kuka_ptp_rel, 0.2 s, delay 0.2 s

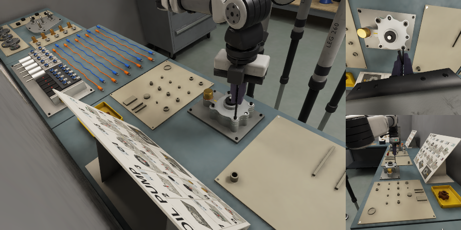R joints 30 93 -79 120 -82 98 -120, 601 208 130, 0 0 -100, -51 86 0, 4. Torso joints 577. Base. Camera 923 521 527, -28 -65 -71, -85 51 -13

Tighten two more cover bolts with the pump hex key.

PTP_REL {A1 0.02, A2 0.07, A3 0.10, A4 0.16, A5 0.06, A6 0.03, A7 0.15}
GRIP(0.0)
